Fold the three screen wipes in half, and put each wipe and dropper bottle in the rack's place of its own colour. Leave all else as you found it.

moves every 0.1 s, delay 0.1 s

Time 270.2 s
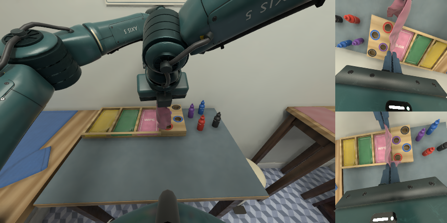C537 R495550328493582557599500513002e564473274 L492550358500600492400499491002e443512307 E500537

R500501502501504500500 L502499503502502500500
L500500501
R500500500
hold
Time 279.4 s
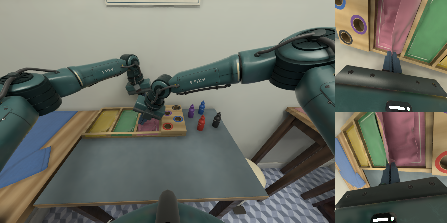C537 R470585342451586515587549503002e562512307 L471583378517598508402517497002e421530308 E500537

R507503500500500504500 L509504500500500505500
R507503499500500503500 L508503500500500504500
R506502500500500503500 L506502500500500503500
R504501500 L504501500500500502500
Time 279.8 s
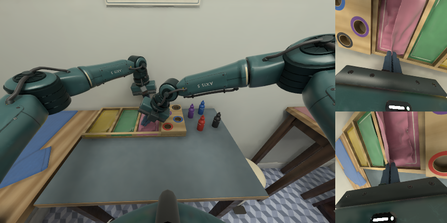C537 R473586342446583515584554503002e568514307 L475584377510599508401511497002e427530310 E500537

R502500500 L502500500
hold
hold
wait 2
R501500500 L501501500500500501500
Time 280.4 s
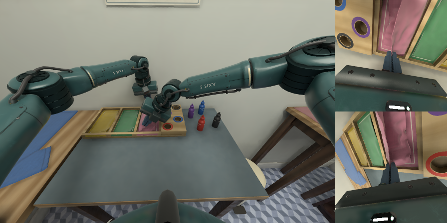C537 R474586342445582515584555503002e570514307 L476584377509599508401510497002e428530310 E500537

R502501500500500501500 L502502499500500502500
R504502499 L504503499500500502500
R506504499500500501500 L505504499500500503500
R506504499500501501500 L506506500500500503500
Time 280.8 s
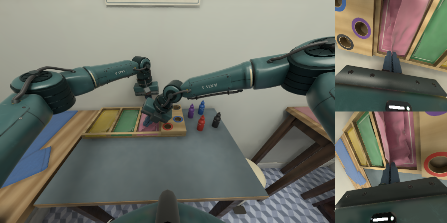C537 R475586342445582515583556503002e571514307 L477585377507599508400507497002e430530310 E500537

R506505499499501502500 L506507499500500503500
R505504500 L506507499500500503500
R505505500500500501500 L506507500500500503500
R505505500 L505508500
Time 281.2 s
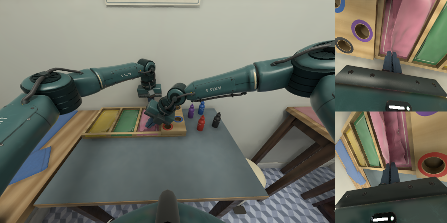C537 R477588342443581515582557502002e574516307 L479588377502600508400503497002e433531311 E500537

R505505499500500501500 L504509500500500502500
R504505499 L504508499
R503505500 L504507500500500501500
R502504500 L503505500
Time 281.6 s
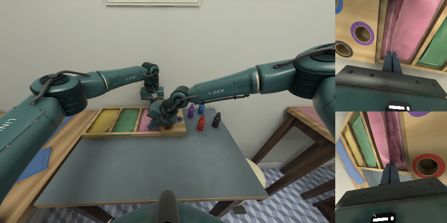C537 R479591341442580515581558502002e575517307 L481591377500600508400500497002e436532312 E500537

R501503500 L502503500500500501500
L501501500
L500501500
hold
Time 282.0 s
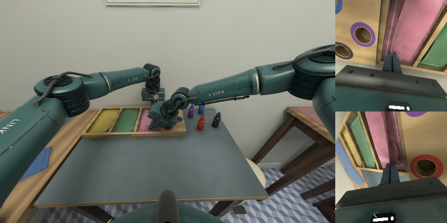C537 R480592341442580515581558502002e576517307 L482593377499600508400499497002e438533312 E500537

hold
R500500500500500500514 L500500500500500500515
R500500500500500500507 L500500500500500500507
hold
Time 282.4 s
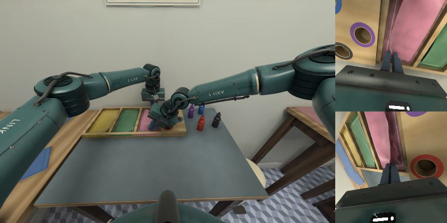C537 R480592341442580515582558502003e576517307 L482593377499600508400500497007e437533312 E500537

hold
hold
R502499501 L502499500
R505498502500500501503 L504498500501500499503
R506497501 L504496500
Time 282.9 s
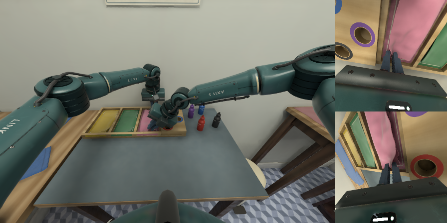C537 R480591341443580515582558502008e576517307 L482593377499600508400499497008e438533312 E500537

R506496499500499500500 L502495500500500500500
R505495499 L502495500
R505494499 L502496500
R505494499 L502496500
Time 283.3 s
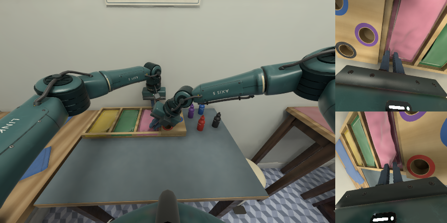C537 R482590342442580515581558503011e579517306 L483591377500600508400500497011e438532312 E500537

R505494499500500500504 L501495500500500500504
R505494500 L501494499
R504494500 L500494499
R504494500501501500497 L499494500500500500497
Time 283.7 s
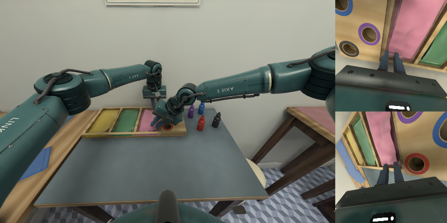C537 R485587341442580515581558503015e581516305 L484589377500600508400500497015e439531312 E500537

R504494499501501499500 L499493500
R504494499 L500492499
R504493500 L500492499
R503493500501501500500e501491495 L500493500
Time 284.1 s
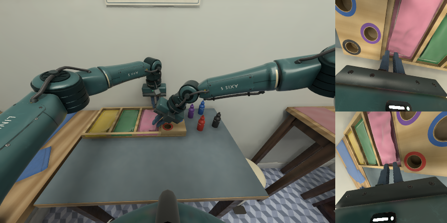C537 R486585341443580516582558503012e583514304 L484586376500600508400500497012e439530311 E500537

R503494499502501499500 L500492500
R503494498 L500492499
R504494499501501499500 L499492499
R503496500 L499495499
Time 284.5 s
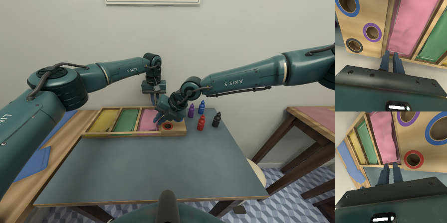C537 R488581341444581518582557503012e583510302 L484582376500600508400500497012e439528311 E500537

hold
hold
hold
R502496500501500499505 L499497498500499500505
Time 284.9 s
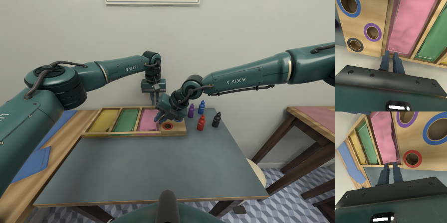C537 R488580341444581519582557502012e584509301 L483581376500600508400500497012e438527311 E500537

R505492500502501497506 L497493496500499500504
R510486501502502495500 L493488493
R514482501503502494505 L491485490500499500503
R518481501504502493500 L489483489
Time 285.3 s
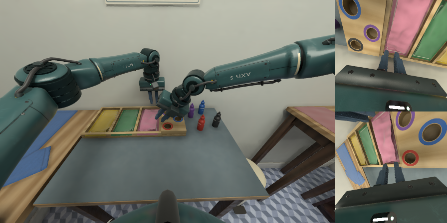C537 R491576341449583522585552502022e584505299 L481577374500600508400500496016e435525310 E500537

R520483501505503491504 L487482488499499500504
R521487502505503490500 L486485486499498500500e480487493
R521490502504503490504 L485487485500498500500
R522494502504502489500 L484489484500498500500
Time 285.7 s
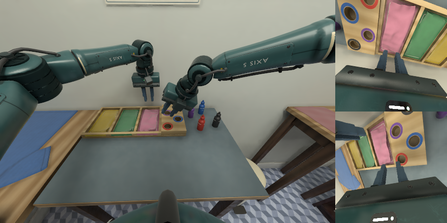C537 R500570342461587530591541502031e585497294 L476570368499600508400500493021e427521308 E500537

R523497503504502489504 L484490483500497499504
R523497504504501488500 L484490482500497500500
R524497505504501488503 L483490481500497500500
R524497505505501488500 L482492481500497500500
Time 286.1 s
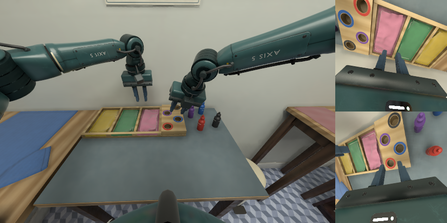C537 R510568343476590536597525502038e585492289 L469566361499600509401500489025e417517304 E500537

R524498506505501488503 L481494481500497500504
R524499506505501489500e501496496 L481495480500497500500
R525499506504501490503e507502498 L481495480500497499500
R525499506504501492500e512507499 L481496480500497499500
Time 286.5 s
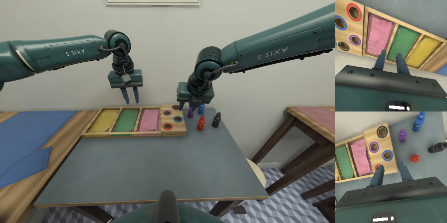C537 R521567346491590543600509502044e585489287 L461563352499600510401501485029e406516298 E500537

R523499506504501494500e516510500 L482497480500497500500
R523499506504500496500e520512499 L483497480500497500500
R523499506504500498504e523514497 L483498479500497500500
R523500504504500499500 L483498479500497500500
